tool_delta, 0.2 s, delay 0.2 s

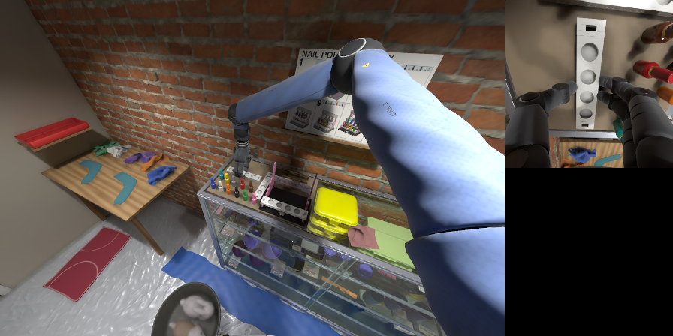R -51 635 707, 0 100 -2, -42 -2 -91, 36, tips 0 -32 176, 15 26 178, -15 26 178. Base. Head 0 40. Camera 1768, 0 65 76, 100 0 0

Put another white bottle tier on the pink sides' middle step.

R500501487499500500486t500508498i500494498m500495499 E501500
